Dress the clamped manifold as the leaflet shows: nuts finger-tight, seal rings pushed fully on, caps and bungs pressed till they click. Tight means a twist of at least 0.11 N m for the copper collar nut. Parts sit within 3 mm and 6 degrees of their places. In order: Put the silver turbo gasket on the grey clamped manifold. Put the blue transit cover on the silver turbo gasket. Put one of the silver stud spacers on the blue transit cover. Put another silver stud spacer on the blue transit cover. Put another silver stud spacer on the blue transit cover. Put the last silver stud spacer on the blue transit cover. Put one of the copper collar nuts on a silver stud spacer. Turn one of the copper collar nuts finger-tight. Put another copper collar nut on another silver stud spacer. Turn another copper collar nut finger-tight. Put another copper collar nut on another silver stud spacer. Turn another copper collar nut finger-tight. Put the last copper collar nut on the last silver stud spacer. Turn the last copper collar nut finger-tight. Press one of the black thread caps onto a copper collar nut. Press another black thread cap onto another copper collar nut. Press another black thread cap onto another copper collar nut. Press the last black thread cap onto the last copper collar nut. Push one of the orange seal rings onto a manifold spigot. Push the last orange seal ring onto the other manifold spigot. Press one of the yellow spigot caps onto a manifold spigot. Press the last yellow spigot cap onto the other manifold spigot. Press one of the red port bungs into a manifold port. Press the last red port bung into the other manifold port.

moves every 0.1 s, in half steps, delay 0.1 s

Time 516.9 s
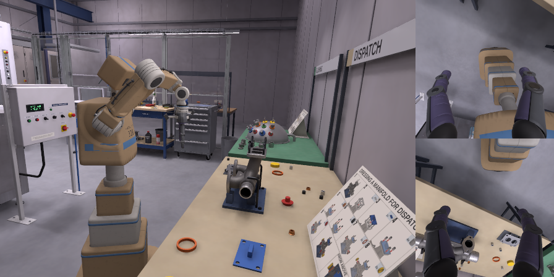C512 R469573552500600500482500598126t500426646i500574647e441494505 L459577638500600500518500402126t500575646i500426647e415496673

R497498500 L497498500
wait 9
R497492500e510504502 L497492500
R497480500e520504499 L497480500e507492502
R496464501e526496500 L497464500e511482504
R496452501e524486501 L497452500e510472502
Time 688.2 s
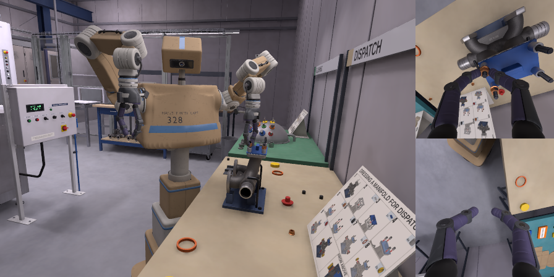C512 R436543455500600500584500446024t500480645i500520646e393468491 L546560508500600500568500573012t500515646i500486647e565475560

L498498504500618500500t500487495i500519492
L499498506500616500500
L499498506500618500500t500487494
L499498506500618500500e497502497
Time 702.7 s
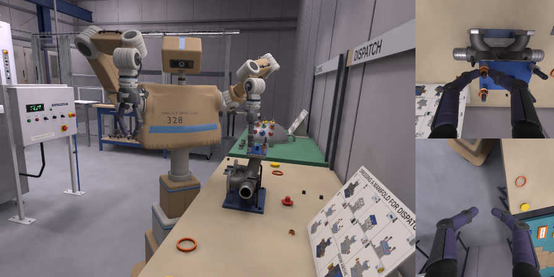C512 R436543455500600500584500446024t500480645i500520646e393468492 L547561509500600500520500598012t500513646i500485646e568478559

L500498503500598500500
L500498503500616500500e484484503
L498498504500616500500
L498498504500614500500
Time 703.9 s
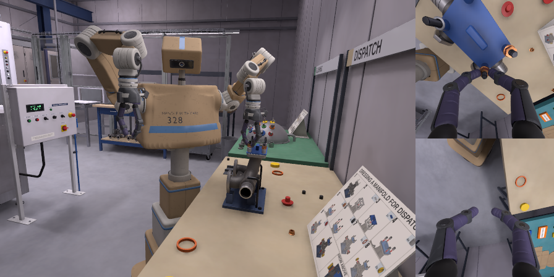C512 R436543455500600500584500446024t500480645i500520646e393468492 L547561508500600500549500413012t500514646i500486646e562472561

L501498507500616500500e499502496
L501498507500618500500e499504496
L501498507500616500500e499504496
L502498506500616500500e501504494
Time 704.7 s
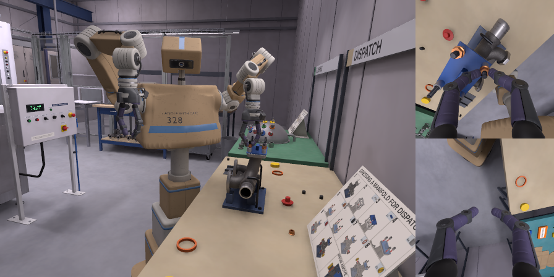C512 R436543455500600500584500446024t500480645i500520646e393468492 L546561508500600500405500468012t500514646i500486646e562472561

L502498506500616500500
L501498504500618500500
L501498504500606500500t500490496i500513495
L501498504500566500500t500497499i500505499
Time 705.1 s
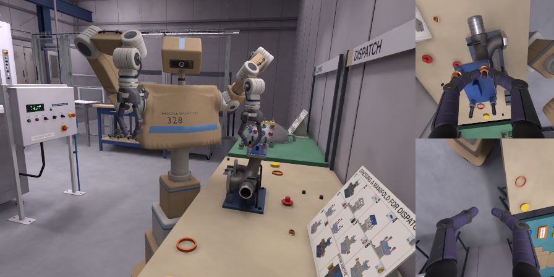C512 R436543455500600500584500446024t500480645i500520646e393468492 L546561508500600500414500551012t500514646i500486646e561471562

Lt500501500i500499500
Lt500504500i500497500
L503498503500500500500t500505500i500496499
hold
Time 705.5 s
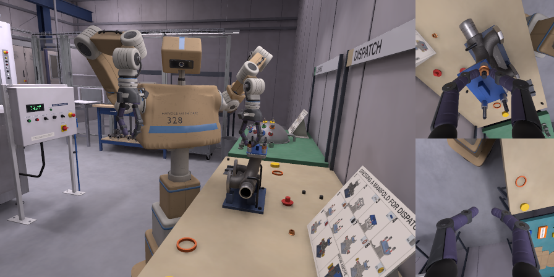C512 R436543455500600500584500446024t500480645i500520646e393468492 L546561509500600500426500567017t500516646i500483646e560470562

Lt500504500i500498500
Lt500502500
Li500499501
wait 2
L500498503500452500500
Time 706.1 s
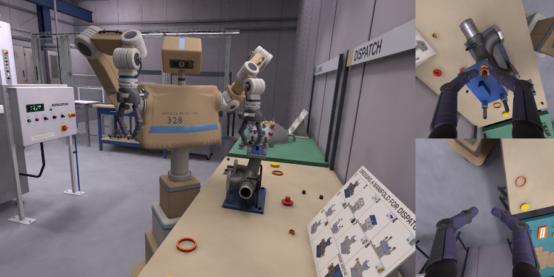C512 R436543455500600500584500446024t500480645i500520646e393468492 L547561508500600500426500567024t500521646i500480647e560470562

L500498503500402500500
L501498504500384500500
L501498504500384500500
L501498504500384500500
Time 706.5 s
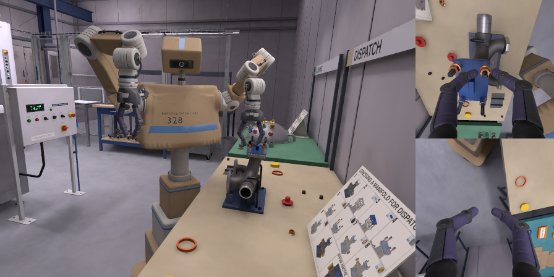C512 R436543455500600500584500446024t500480645i500520646e393468492 L547561509500600500400500505025t500521646i500480647e563473561

L501498504499384498500
L498498504500382500500
L498498504500384500500
L500498503500384500500e505512491
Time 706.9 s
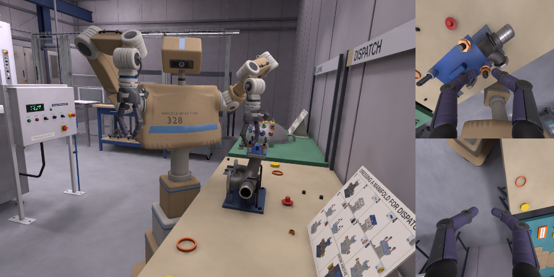C512 R436543455500600500584500446024t500480645i500520646e393468492 L546561509500600500432500427024t500521646i500480647e566476560

L501498504500384500500
L501498504500384500500e501504494
L500500503500382500500
L498498504500384500500e493500495
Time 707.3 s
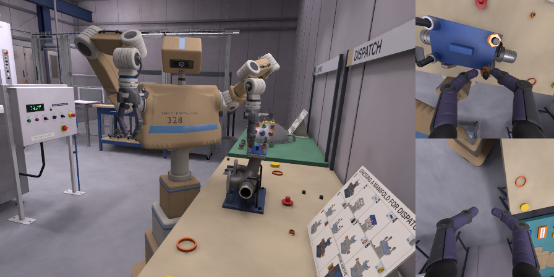C512 R436543455500600500584500446024t500480645i500520646e393468492 L547561509500600500512500401024t500521646i500480647e568478559

L498498504500384500500
L500496503500384500500e495498497
L500498503500384500500
L500498503500384500500e496500495
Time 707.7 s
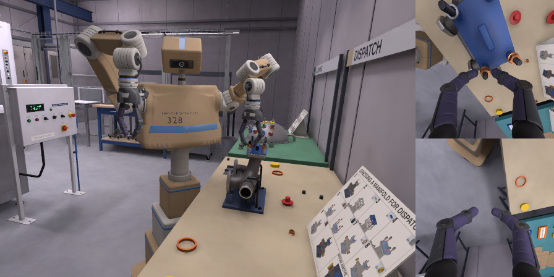C512 R436543455500600500584500446024t500480645i500520646e393468492 L547561509500600500584500446024t500521646i500480647e568478559

L500498503501384502500e497500497
L500498503500384500500e496498498
L500498503500384500500e497502497
L500498503500386500500e497500500
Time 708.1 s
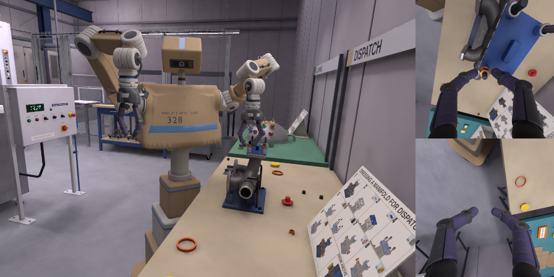C512 R436543455500600500584500446024t500480645i500520646e393468491 L546561509500600500596500529024t500521646i500480647e568478558

L501498504500384500500
L501498504500384500500e500504497
L501498502498392501500t500495500i500505500e497498500
L500498503500432500500
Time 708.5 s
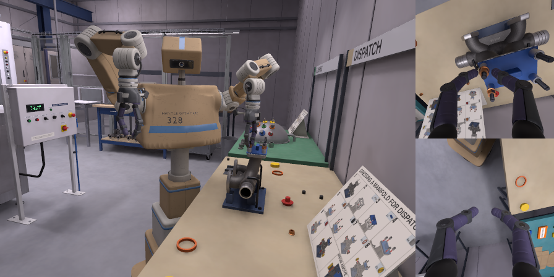C512 R436543455500600500584500446024t500480645i500520646e393468492 L547561509500600500540500592024t500521646i500480647e568479558

L500498503500476500500t500495500i500505500
L500498503t500495500i500505500
Lt500495500i500500499
Lt500497498i500505498
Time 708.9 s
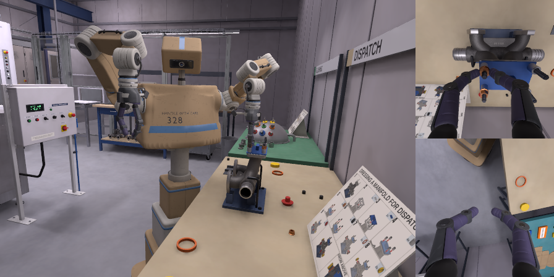C512 R436543455500600500584500446024t500480645i500520646e393468492 L546561508500600500521500598015t500515647i500484647e568478558

Lt500493496i500512495
Lt500489494i500520492
Lt500488495i500520492
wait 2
L501496504500548500500t500488495
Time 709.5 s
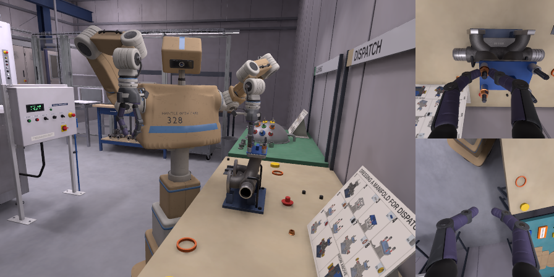C512 R436543455500600500584500446024t500480645i500520646e393468492 L546561508500600500521500598012t500514646i500486646e568478558

L501496504500598500500
L499498506500616500500e485484504
L498498504500618500500
L499496506500618500500
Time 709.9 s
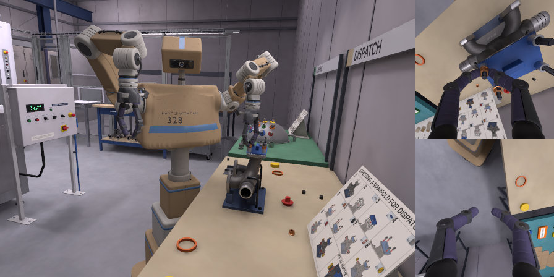C512 R436543455500600500584500446024t500480645i500520646e393468492 L546561508500600500577500564012t500514645i500486646e566476559

L499496506500618500500e484484505
L499498506500618500500
L499498506500616500500
L499496506500616500500e495498497
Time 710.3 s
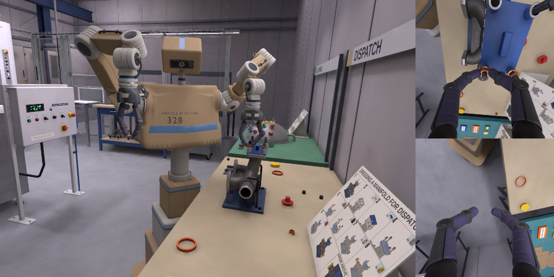C512 R436543455500600500584500446024t500480645i500520646e393468492 L546561508500600500598500481012t500514646i500486646e563473561

L499498506500618500500e501506494
L501498504500616500500
L501496504500614500500e499502496
L499498506500616500500
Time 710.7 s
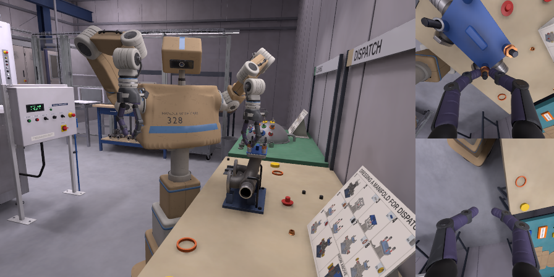C512 R436543455500600500584500446024t500480645i500520646e393468492 L546561508500600500549500413012t500515646i500486646e562472561

L501498504500618500500e499502496
L501498504500616500500e503506495
L501498504500616500500
L501498504500616500500e497502497
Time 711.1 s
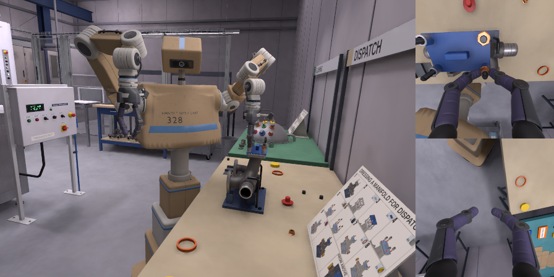C512 R436543455500600500584500446024t500480645i500520646e393468492 L546561508500600500464500407012t500515646i500487646e563472561

L501498504500616500500
L501498504500618500500e502506496
L501498504500618500500
L501498504500614500500e502504496
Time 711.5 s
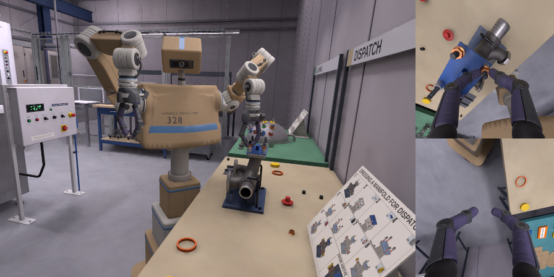C512 R436543455500600500584500446024t500480645i500520646e393468492 L546561508500600500405500468012t500515646i500487646e562472561

L501496504500614500500
L501498504500616500500
L501498504500608500500t500490496i500513495
L501496504500568500500t500497499i500505499
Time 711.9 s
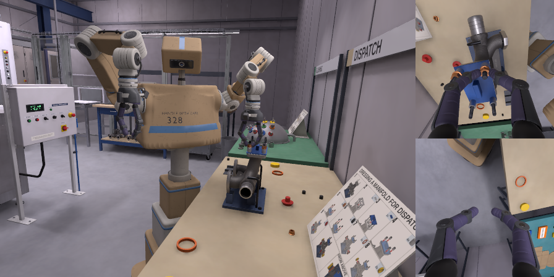C512 R436543455500600500584500446024t500480645i500520646e393468492 L547561508500600500414500551012t500515646i500486646e561471561

Lt500501500i500499500
L501498504t500503500i500497500
Lt500505500i500496499
Lt500506500i500495499
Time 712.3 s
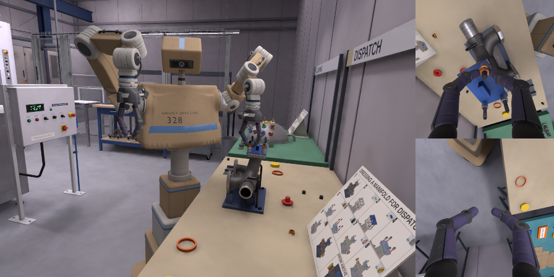C512 R436543455500600500584500446024t500480645i500520646e393468492 L547561509501600500426500567017t500517646i500484647e560470562

Lt500504500i500496500
Lt500501500
hold
hold
L500498503500452500500
